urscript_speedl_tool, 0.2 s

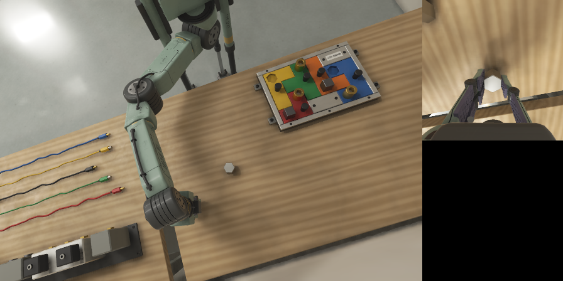R -176 730 6, 0 100 0, 6 0 -100, 32. Base. Camera 769, -16 94 29, 99 16 0

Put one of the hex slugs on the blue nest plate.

speedl(in_tool([0.005, -0.006, -0.167, 0.00, 0.00, 0.00]), a=5)
rq_move(253)
set_base([0.000, 0.000, 0.00])
